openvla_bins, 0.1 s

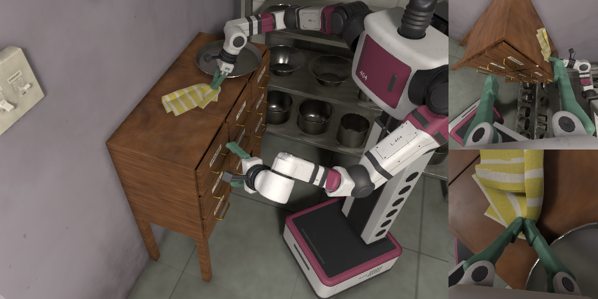R -38 -251 1452, -39 72 58, -21 -68 70, 0. L 28 43 1055, -46 -23 86, -11 -95 -31, 100. Camera 1818, -3 -67 -74

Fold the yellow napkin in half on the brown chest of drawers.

128 125 124 129 128 128 38 128 128 128 128 128 128 255
